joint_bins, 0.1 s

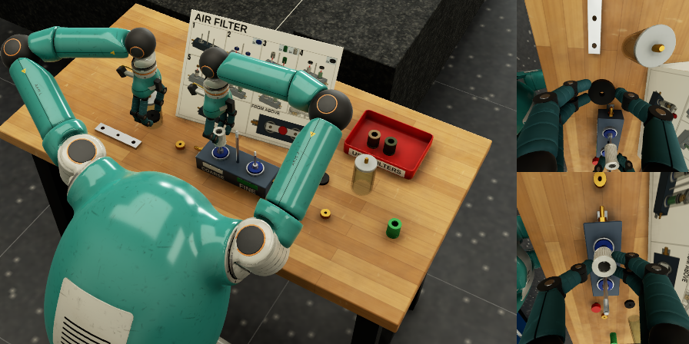R joints 144 38 -82 101 117 -86 92, 393 59 969, 0 0 -100, 100 0 0, 22, tips 0 -20 145, 12 20 147, -12 18 146. L joints 123 95 -65 132 -62 97 69, 364 245 970, 0 0 -100, 100 0 0, 33, tips 0 25 145, 12 -24 146, -12 -25 146. Torso joints 355. Base. Camera -653 -660 2337, 55 32 -77, 50 -86 0

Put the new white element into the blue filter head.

125 127 126 130 125 131 129 15 128 128 128 128 128 128 128 128 128 128 128 128 128 128 128 128 34 128 128 128 128 128 128 128 128 128 128 128 128 128
